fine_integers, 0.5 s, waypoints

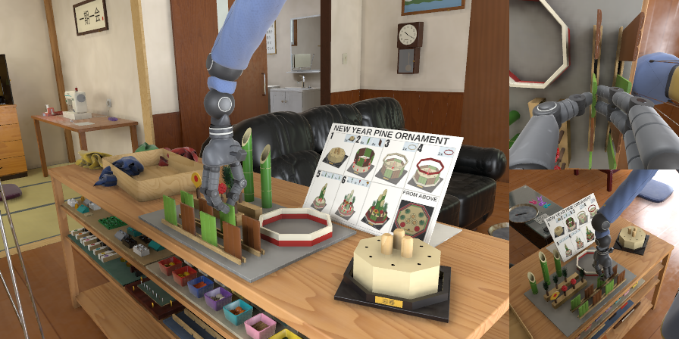R 638 -141 111, 1 0 -100, -100 6 -1, 2, tips 0 -12 176, 15 12 178, -15 12 178. Camera -20 -967 476, 66 71 -25, 73 -69 -4
63796,-14052,11078,-21499,22851,-60,170,0,-1235,17567,1517,1177,17768,-1517,1192,17762

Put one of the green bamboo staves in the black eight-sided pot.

63872,-18229,20897,-22031,22405,2,59,0,127,16965,1517,99,17358,-1517,116,17353
